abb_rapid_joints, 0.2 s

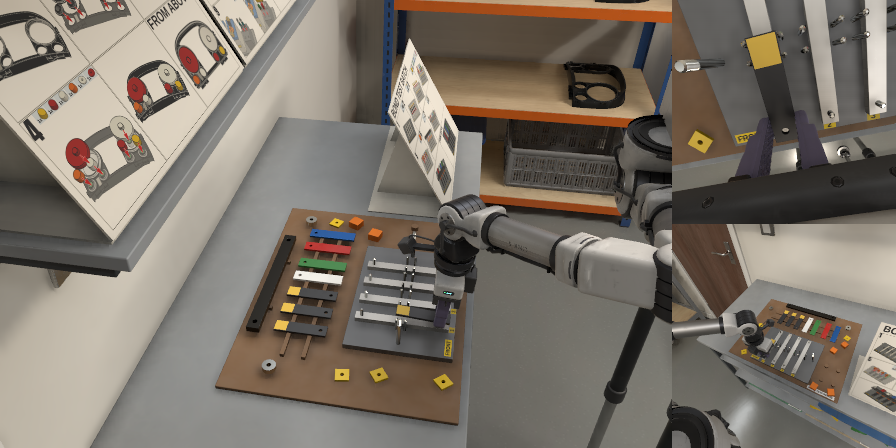R joints -90 105 97 135 88 71 -45, 571 131 56, 9 0 -100, 0 -100 0, 24. Torso joints 652. Base. Camera 573 1006 915, 17 -78 -60, -98 -20 -2
MoveAbsJ [-89.5,105.0,97.0,135.5,87.9,71.0,-45.1], vmax, fine, tool0;
g_MoveTo 24.0;
Set_torso [652.3];
Set_base [0.0,0.0,0.0];

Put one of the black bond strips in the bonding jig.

MoveAbsJ [-89.5,105.0,97.0,135.3,87.9,71.0,-44.9], vmax, fine, tool0;
g_MoveTo 14.7;
Set_base [0.0,-0.1,0.0];
